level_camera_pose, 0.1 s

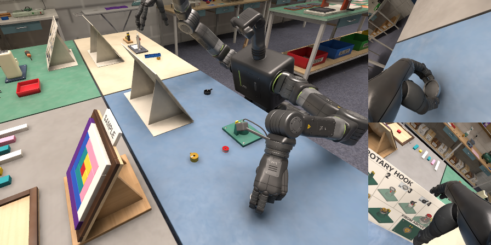R -132 210 963, 0 100 0, -86 0 -52, 96, tips 15 -12 123, 21 106 124, 4 106 125, -13 107 122, -28 104 102. L 190 535 346, 0 100 0, 41 0 91, 37, tips 14 -20 124, 24 -72 125, 7 -73 126, -10 -43 56, -22 -42 51. Base. Camera 568, -2 60 80, 100 3 0
R467553491500600500414500448096t500500500i500500500m500500500r500500500l500500500 L548634337500600500541500591037t500500500i500500500m500500500r500500500l500500500 B500500500

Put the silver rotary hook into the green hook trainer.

L548633337500600500541500591022t501484497i499506499m500509497
